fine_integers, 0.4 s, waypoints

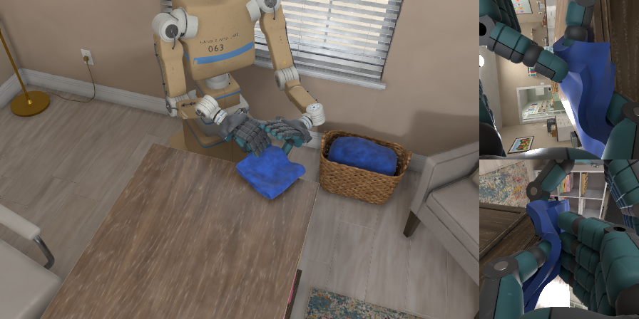R 636 -106 851, 81 47 -35, 30 19 94, 2, tips 0 -19 180, 43 9 184, 14 9 184, -14 9 184, -43 9 184. L 680 -71 852, 30 -95 -11, 0 11 -99, 146, tips 0 56 180, 43 -116 172, 14 -116 172, -14 -116 172, -43 -116 172. Camera 1728 -751 2145, -61 31 -73, 45 89 0
63554,-10607,85107,10853,19132,13175,171,0,-1865,18017,4273,885,18386,1424,889,18389,-1425,890,18389,-4273,879,18384,67984,-7059,85165,-2985,21602,-19305,14599,0,5581,18050,4273,-11598,17151,1424,-11598,17151,-1425,-11598,17151,-4273,-11598,17151

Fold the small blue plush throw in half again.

63496,-10718,86291,9923,17971,14482,0,0,9,17244,4273,89,18032,1424,91,18033,-1424,91,18033,-4273,87,18031,67981,-7075,85165,-2986,21611,-19290,14556,0,5602,18044,4273,-11600,17192,1424,-11600,17192,-1424,-11600,17192,-4273,-11600,17192
